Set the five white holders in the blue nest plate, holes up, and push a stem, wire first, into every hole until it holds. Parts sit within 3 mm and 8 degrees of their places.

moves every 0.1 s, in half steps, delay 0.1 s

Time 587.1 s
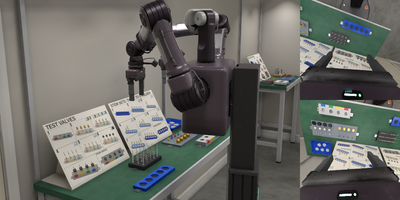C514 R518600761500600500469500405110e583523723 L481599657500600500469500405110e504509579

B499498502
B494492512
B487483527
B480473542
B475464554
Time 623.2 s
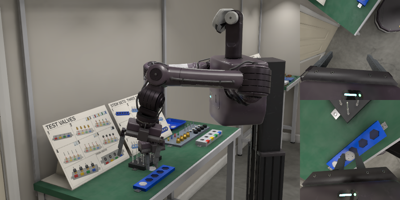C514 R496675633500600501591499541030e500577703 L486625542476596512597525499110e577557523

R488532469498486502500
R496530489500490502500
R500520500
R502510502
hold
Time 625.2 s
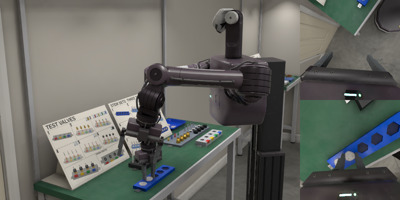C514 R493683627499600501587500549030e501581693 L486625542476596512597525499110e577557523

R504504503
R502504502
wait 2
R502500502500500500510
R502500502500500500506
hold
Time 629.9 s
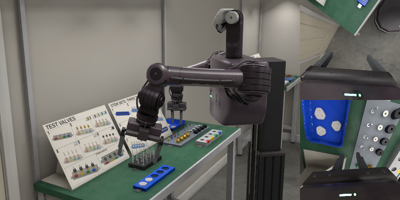C514 R532672804500600499597500474039e597573777 L486625542476596512597525499110e576557523

R441498582502512500500
R436502575502514500500
R440512563502514500500
R453520550502512500500
R474526529502512500500
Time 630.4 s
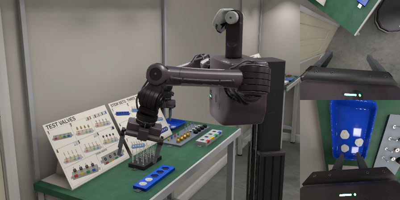C514 R516674825500600499593500462039e571577781 L486625542476596511597524499110e576557523

R492526511502512500500
R502514502
hold
hold
hold
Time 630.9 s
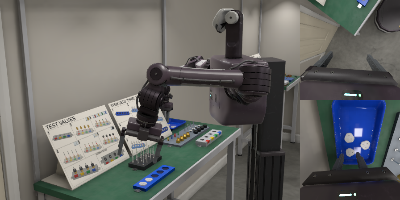C514 R514678828500600500590500456039e563580780 L486625542476596512597525499110e576557523

hold
hold
R501498494
hold
R503496496
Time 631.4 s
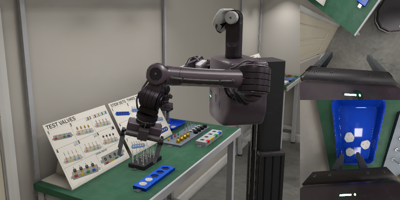C514 R514679827500600500590500456039e563580780 L486625542476596511597524499110e576557523

hold
R503498496
hold
R502504498
R502516500
R502524498
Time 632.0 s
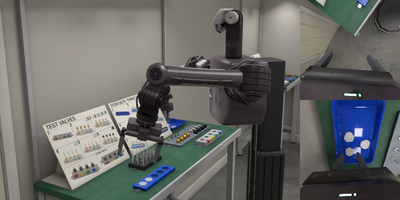C514 R514679827500600500590500456039e563580780 L486625542476596512597524499110e576557523

R502526500
R502524498502498500500
R502516498
R502506498500500500500
hold
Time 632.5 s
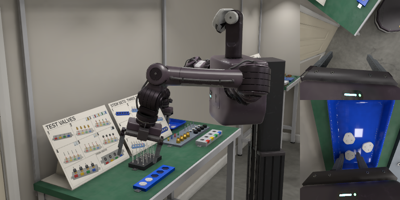C514 R514686827500600500590500457039e561581779 L486625542476596511597524499110e576557523

hold
R502498498500500500461
hold
hold
hold
hold
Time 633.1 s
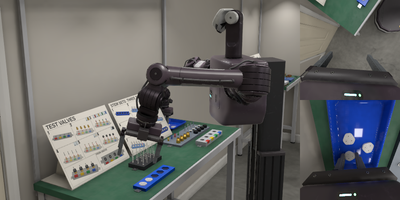C514 R514686828500600500590500457031e560582779 L486625542476596512597524499110e576557523

hold
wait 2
R500478498
R503456496
R511440488500494502500
R519432475500488502500
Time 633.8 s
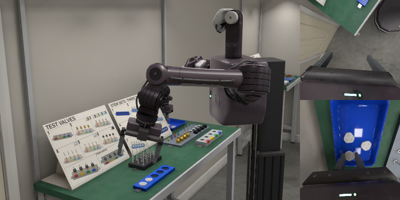C514 R514682827500600500590500457030e562580779 L486625542476596511597524499110e576557523

R538440453500488500500e582482508
R553458429500488500500e598486499
R556480415498486500500e587480493
R551494408498486500500e574472488
R539500400498488500500e558480487
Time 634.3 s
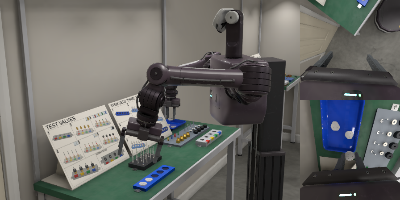C514 R526669810499600501595501469030e586574780 L486625542476596512597525499110e576557523

R527500395498488500500e543490488
R516500393498488500500e528494491
R509500394500488500500e520498494
R503500394500486500500e509502498
R497500393498486500500e493506503
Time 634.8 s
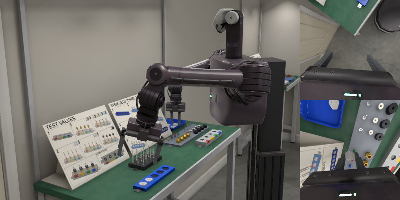C514 R531669781499600501598501481030e598571777 L486625542476596512597524499110e576557523

R495498393498488500500
R495498395498488500500
R495500395500488500500
R495500395500486500500
R497500395498486500500
